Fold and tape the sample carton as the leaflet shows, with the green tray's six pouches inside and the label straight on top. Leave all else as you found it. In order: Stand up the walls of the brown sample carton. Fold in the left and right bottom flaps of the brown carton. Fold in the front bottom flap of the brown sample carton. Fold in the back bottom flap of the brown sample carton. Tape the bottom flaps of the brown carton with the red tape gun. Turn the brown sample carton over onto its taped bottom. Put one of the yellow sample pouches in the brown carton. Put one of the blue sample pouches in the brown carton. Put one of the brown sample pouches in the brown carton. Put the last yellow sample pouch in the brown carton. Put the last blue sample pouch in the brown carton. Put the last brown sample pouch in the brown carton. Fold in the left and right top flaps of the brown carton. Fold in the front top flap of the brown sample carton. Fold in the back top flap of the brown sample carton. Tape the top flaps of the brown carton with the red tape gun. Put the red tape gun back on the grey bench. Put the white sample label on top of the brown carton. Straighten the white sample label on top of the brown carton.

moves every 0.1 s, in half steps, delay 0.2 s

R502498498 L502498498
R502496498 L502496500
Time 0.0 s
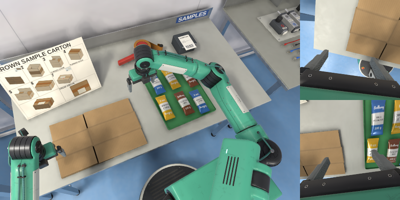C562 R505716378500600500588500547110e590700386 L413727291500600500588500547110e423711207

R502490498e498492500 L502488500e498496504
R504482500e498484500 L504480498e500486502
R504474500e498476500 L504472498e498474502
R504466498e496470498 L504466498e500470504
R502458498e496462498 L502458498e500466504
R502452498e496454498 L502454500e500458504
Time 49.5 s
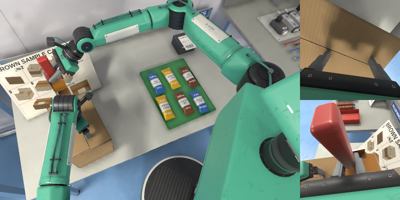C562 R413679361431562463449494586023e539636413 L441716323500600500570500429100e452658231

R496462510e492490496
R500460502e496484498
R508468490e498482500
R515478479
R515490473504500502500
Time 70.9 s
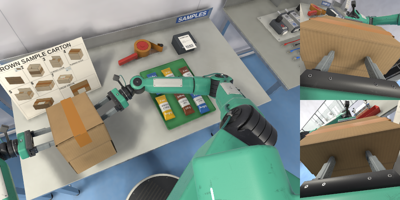C562 R458714340422517441455549574080e593694367 L417715315589517543546450426080e424687218

R498508492447510478500 L512510499456488462500
R498516492445510475500e499530474 L512518499454486462500
R500520492445512473500e502536466 L512522501452484462500
R500520494445512471500e504536462 L512522499450484464500
R500520492445512469500e504532462 L512520499448484464500
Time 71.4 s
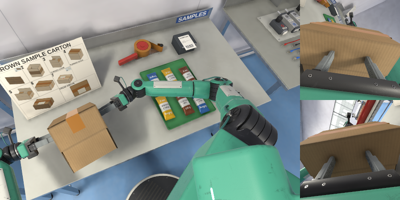C562 R458715340419504441474587542080e594698363 L418716315587503548526413458080e425689217

R500520492445514467500e507520472 L510522498448484466500
R500520494448516466500e509512482 L508520500447484468500
R500522496448514466500e508504492 L510520500445482467500
R500520496450514464500e506490510 L510518498445482469500
R500516496452514460500e505484518 L512514499445484469500
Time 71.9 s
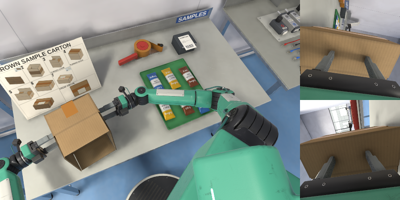C562 R459722340412501452507599489080e598704355 L419722314579501562493401511080e426694206

R500514494452512460500e501472532 L512514499445484471500
R502516494454510460500e492458548 L512514499445486473500
R500520494458510460500 L510518500445488475500
R500526494460508458500e480456547 L510524500447490476500
R500530494460506460500e470458545 L510530500449490478500
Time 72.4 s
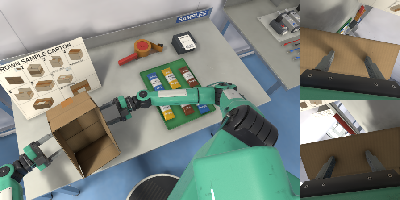C562 R459727340410513459534579449080e600698361 L420727313571513569465421551080e424692197

R498532494464504464500e466458544 L510532500453492482500
R498520494479502477500e473472529 L510520500470496489500
Re485490511
R498498494500500498500
hold
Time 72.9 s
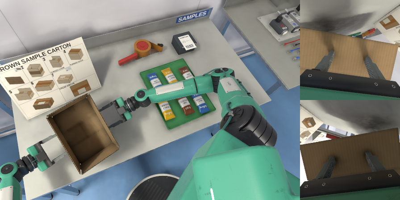C562 R460735340414528458551544426080e595688372 L420735313570529566449456574080e420688197

hold
hold
R498516494487500485500 L510518504482498491500
R500536492473502471500 L512538503463496484500
R500544494469502467500 L508546504459496482500
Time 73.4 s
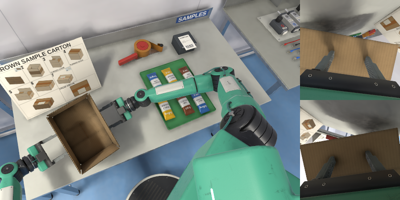C562 R460735340414530458552542426080e594686373 L420735313570530565448458574080e420687198

R498546496471502469500 L506546504461498484500
R498546494475500473500e462506500 L506544502463498486500
R498542494479500477500e468512497 L508540502468498489500
R500528494487500485500e476510497 L508526502482498493500
R500514494e486510495 L508514500
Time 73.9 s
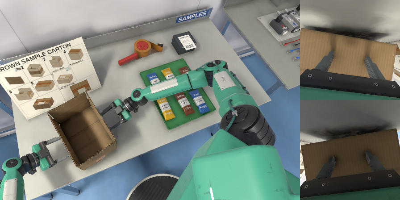C562 R461748341424541450557506418080e585684376 L421748313573542554443495582080e421686209

Re492508496
L506500500
hold
R498498494
hold
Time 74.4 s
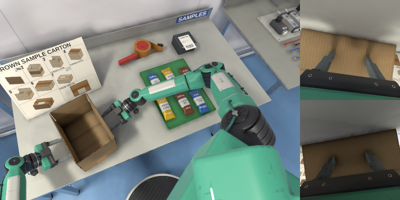C562 R461751341426543448557500418080e584685375 L421751313574543552442500582080e421686210

R502498498 L500498498
R510496502 L492498492
R523490513 L479492483
R533482520504496502500 L469484475502502500504e490484504
R529484515520484511500 L469478469516520509500
R524490511535470520500 L472478465531538517500
R520494509545464524500 L477476467537546520500
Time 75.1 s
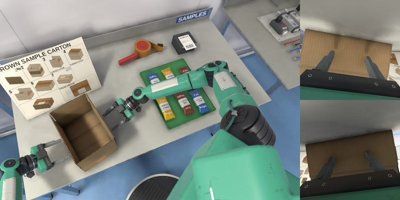C562 R465750343426543448558502419080e589683376 L417750310574542552443499582082e420685210

R518494511547464524500 L483470469539548522500
R520492511549462524500 L487460467541550522500
R520490511549462524500 L489456467541550522504
R519490513551462524500 L491450470543552524500
R519492515553464524503e501476512 L495446470545554524506e480462505
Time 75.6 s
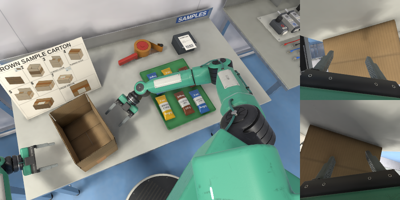C562 R471748347434550444575544450080e591680377 L411743301584543534483462591084e419680217

R519494517555464525500 L499440470547556524500
R519494517557464525500 L501434472547558526500
R519492519559464527496 L503432476547558526500
R521488519561464529495 L505430480549560526504
R523488525563468529500 L507430482549560526500e479456479
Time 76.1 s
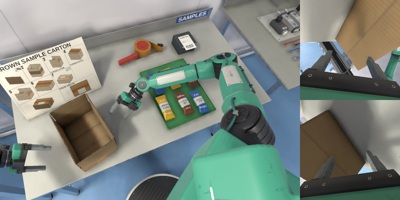C562 R476746352439562450568573507083e594674380 L409728294584554510537430561091e413670214

R523488527565468529500 L509428486551560526503e479454475
R521488531569470531500 L515432489551560526500e481460473
R520488535569474533500 L519438489549560526500
R522484535566478535500 L519442489549560526500
R524482535565480533500 L516446491549558524500
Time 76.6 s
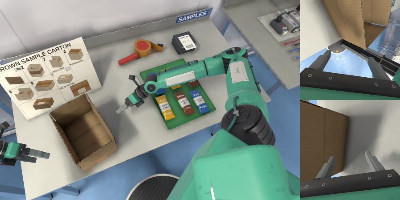C562 R481744359433568471536564569078e602666381 L411709290568573496573432493098e407659205

R527482531555488529500 L516458493541550522500
R525484529545494524500 L516466493535542520505
R523486525535498520500e546526466 L512474495527534513500
R513490513520500511500e523514481 L506486496514518507497
Re504508494
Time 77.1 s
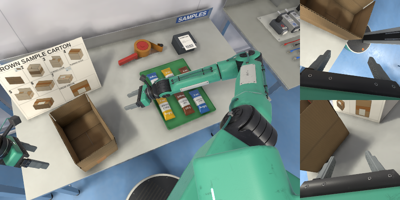C562 R488740369418556495510523597078e616667376 L416697288548588500566464434102e404653196

R498500500 L500500498
hold
hold
hold
hold
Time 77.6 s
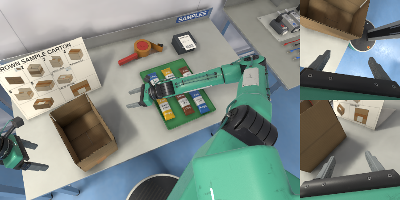C562 R489739371415553499509515598078e620668373 L416695288545589502562470427099e404653195

hold
L500500500
hold
hold
L500500496502500500500
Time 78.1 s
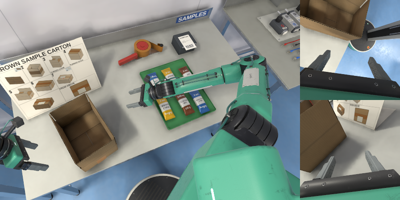C562 R489739371415553499509516598078e620668373 L416695288545589502562470427099e404653195

hold
R502498498500500500503 L502498498
R512494507508504504500 L506494498508510504500e498492498
R525490519518508509500 L510490496518520509500
R537490524524512509496e549540444 L512486495521526513500
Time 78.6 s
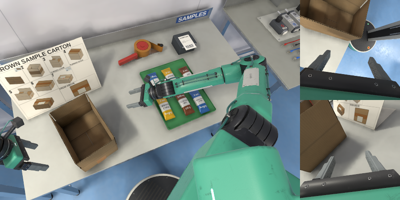C562 R490738372414551501510514599081e621670372 L417695288544590503560473425099e404652194

R553490530520522501500e555530440 L512486493523528513500
R580492540507544486500e563524433 L512490493527532513500
R600494541493560472500e556502449 L510494494523528513500
R599496527480560461500 L506496496512514507500
R587500514468556458500 L502498498
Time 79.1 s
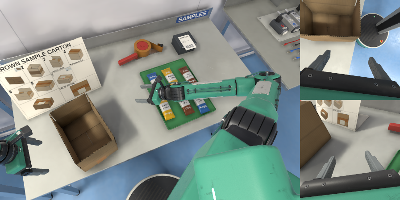C562 R505737380421554528534502594077e634676359 L420693287536593512541496409099e404652189

R576504505462550456500
R568502497460544458500 L500500500500500500500
R565500489458540460500
R561500485458538462500
R553498484460534466500
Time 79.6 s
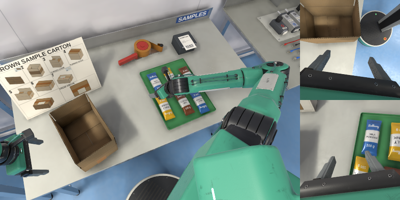C562 R528737383468590531577505564077e636663365 L420693288535593514538499407099e404652187

R547498482459532470500
R541496480461530472500
R531496481469522479500
R515496489484512489500
hold
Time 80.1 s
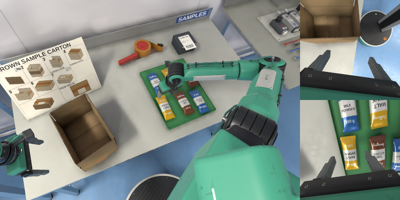C562 R540737379498600502592501538077e631663368 L420693288535593514538499407099e404652187

hold
hold
R502498498
R500502498
R492526498500498500500
R484556497498496500500
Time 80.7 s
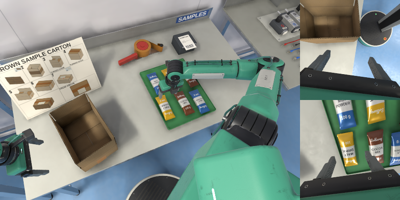C562 R540737379500600500593500537077e631664368 L420693287535593514538500407099e404652187

R488572497
R498572496
R504562496 L502498496
R506550496
R502534496
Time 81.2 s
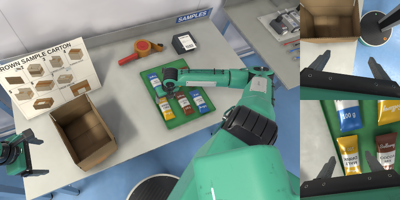C562 R538754379500600499592500538077e627675364 L420693288535593514538499407099e404652187

R502520498502500500495
R508510502
R514504505
R512498505
R508500502
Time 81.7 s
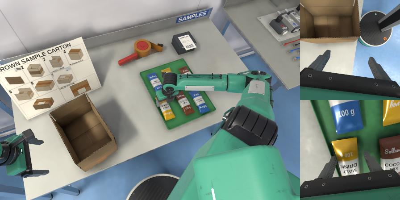C562 R540761379500600500592500538072e627679362 L420693287535593514538499407099e404652187

R502506500
R500514498
R500510498
R500502498
R500498498
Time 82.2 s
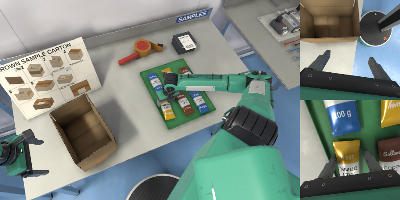C562 R540763380500600500592500538072e627679362 L420693287535593514538499407099e404652187

R500498498500500500476
hold
hold
hold
hold
hold
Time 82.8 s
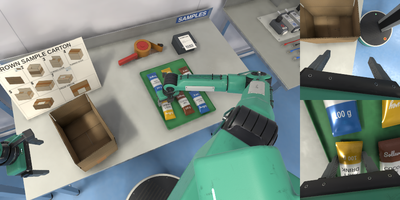C562 R540763380500600500592500538060e627680362 L420693287535593514538499407099e404652187

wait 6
R502486500
R502468500
R502444498
R498424496500498500500
R481412487494486502500
R461408476490474504500
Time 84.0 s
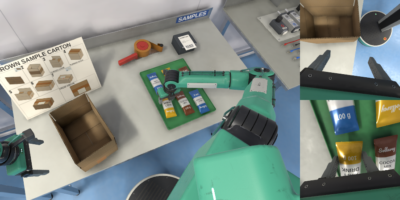C562 R540753380500600500592500539060e629673365 L420692287535593514538499407099e404652187

R443410469490468504500
R427416467492464506500
R418422464492462506500
R412426462494460506500
R406430460496460506500
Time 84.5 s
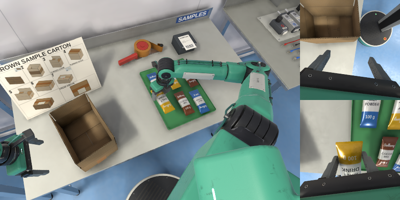C562 R524730372497600491576508564060e618675370 L420693287535593513538499407099e404652187

R400436455496458506500
R398440453498456506500e381514529
R396444451500454508500e382478541
R390448451500454508500e376464540
R382452449500454508500e364462530
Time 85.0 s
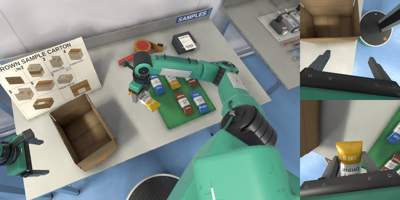C562 R499714362497599488547512587060e595683375 L420693287535593513538499407099e404652187

R378454446500452508500e359472512
R378458446502452508500e362466502
R378468448504452506500e364466490
R382474453506452506500
R384486453506450506500 L502498498
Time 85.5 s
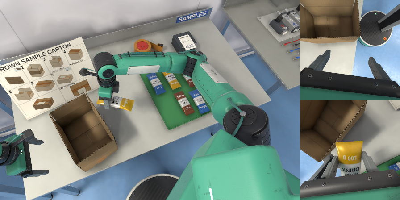C562 R466703348497599487503513599060e559673381 L420693287535593514538499407099e404652187

R388496453508450506500
R396512455510454504500
R410528458510456502500
R435546467512462501500
R463560480514474501500
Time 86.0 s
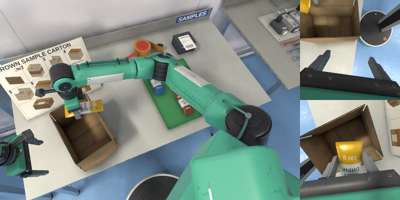C562 R433703334499600493454506588060e521666368 L420693287535593514538500407099e404652187

R486584491508486500500
R498604498
R502614504e507542480
R504618506e507552472
R506618504
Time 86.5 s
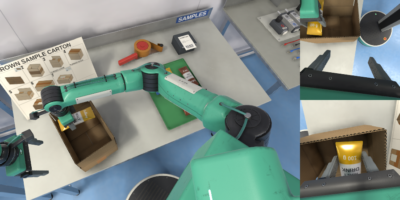C562 R428727332500600499442501582060e516673361 L420692287535593514538500407099e404652187

R508616502
R506600502
R504584500
R504564500
R506544500
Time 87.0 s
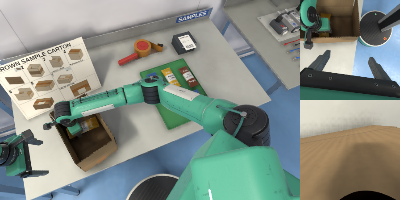C562 R428756332500600499442501582060e518685352 L420692287535593514538500407099e404652187

R506520500
R504504500502500500500
hold
hold
hold
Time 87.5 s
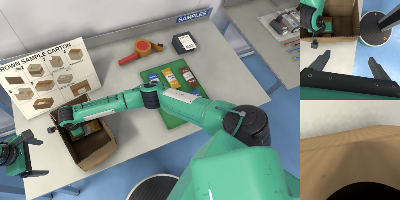C562 R428763332500600500443500582060e518688350 L420692287535593514538500407099e404652187

hold
R504496502
hold
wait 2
R502498500500500500514
R502498500500500500509
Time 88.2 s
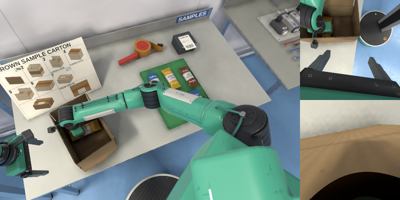C562 R428762333500600500443500582060e518688351 L420692287535593514538500407099e404652187

hold
hold
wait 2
R504492500
R502478498
R500456500
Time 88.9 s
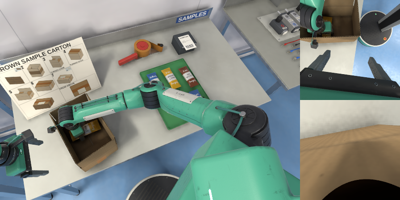C562 R428762333500600500443500582069e518688351 L420693287535593514538500407099e404652187

R500432500
R502396498500500500505e495460530
R502352494e490444538
R502338494498500500504e486440533
R502354498
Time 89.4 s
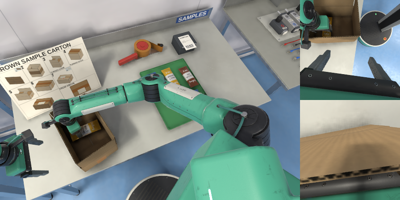C562 R428738332500600500443500582074e518679358 L420693287535593514538500407099e404652187

R502384502486500503500
R502410508462502508500
R507428514441504513500
R515434515435504517500
R529434513433504519500
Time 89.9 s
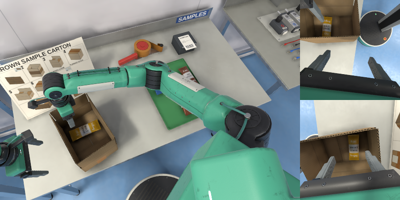C562 R428708333494597475443517581078e522672365 L420693287535593514538500407099e404652187

R543434512431506519500
R563438515433506519500
R587444520437504517500
R609460525447498522500
R625482530463490530500
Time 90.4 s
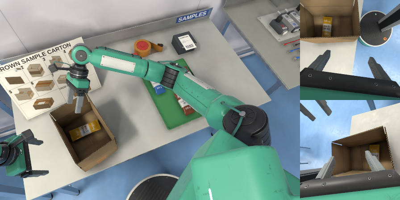C562 R442691338477563425441552562078e544684370 L420692287535593514538500407099e404652187

R635498534480484537503e632532504
R639508534494480544500
R636520536508476548495
R632536538520472549500
R626548544528470547500
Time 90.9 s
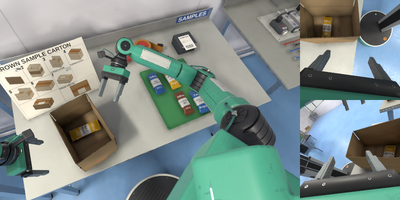C562 R477691348472542414416533543078e580692371 L420692287535593514538500407099e404652187

R622556554536468546500
R617562561546464540500
R613568567552462534500
R603574573557460529500
R589578576561460521500
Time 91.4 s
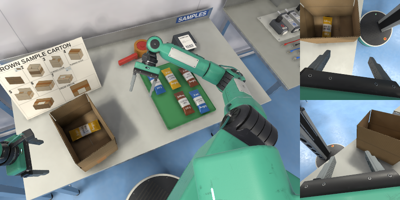C562 R509706363477561424403484517076e607685369 L420692287535593514538500407099e404652187

R572578581563460513500e544454508
R560576585564462505500
R550570588562466497500
R540564588560472493500
R530556585556480491500
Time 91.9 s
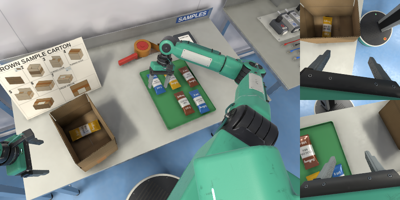C562 R528727386490592463407478469076e619674371 L420692287535593514538499407099e404652187

R520546577551488488500
R511530557539494490500
R503512526520498495500
hold
hold
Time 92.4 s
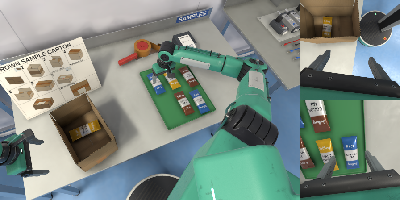C562 R533738404500600499411500454076e619672372 L420692287535593514538499407099e404652187

hold
hold
hold
R500500494
hold
hold
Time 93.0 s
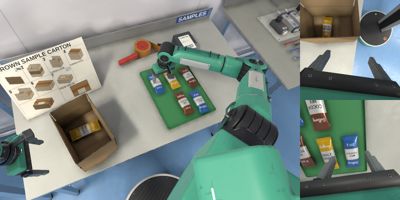C562 R532738404500600500411500455076e619672372 L420692287535593514538499407099e404652187

hold
R496526504500508500500
R494554508500512500500
R496570508500508502500
R498572506
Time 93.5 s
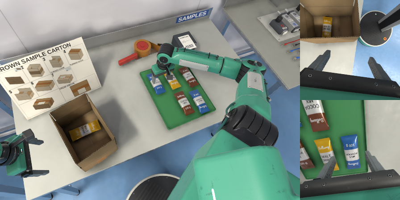C562 R532742404501600499409500458076e618674371 L420692287535593514538500407099e404652187

R500566498502502500500
R500554496
R500540496
R500526498
R500512498
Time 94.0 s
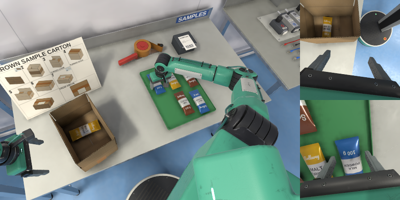C562 R531761405500600500408500461076e614684367 L420692287535593514538500407099e404652187

hold
hold
R502498496500500500472
hold
hold
hold
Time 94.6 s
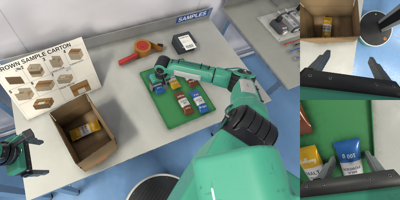C562 R531763405500600500408500461069e613685367 L420692287535593514538500407099e404652187

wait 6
R500496500
hold
R500496498
hold
hold
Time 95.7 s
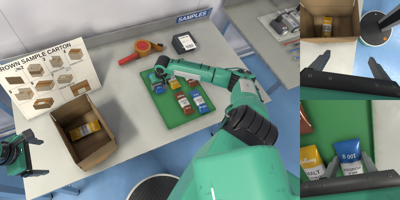C562 R531763405500600500408500461058e613685367 L420692287535593514538499407099e404652187

R500482500e498502498
R500466500
R500446498
R498428494498500500500
R495412480490504504500
R489404467480508505500
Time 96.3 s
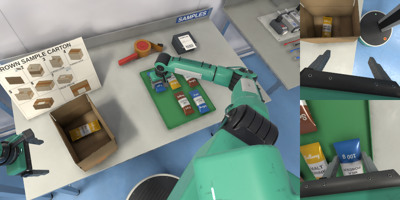C562 R531754405500600500408500461058e615680369 L420692287535593514538499407099e404652187

R482404459474512505500
R470408453474514503500
R460408446476516501500
R451408438476518501500
R445408431478520499500
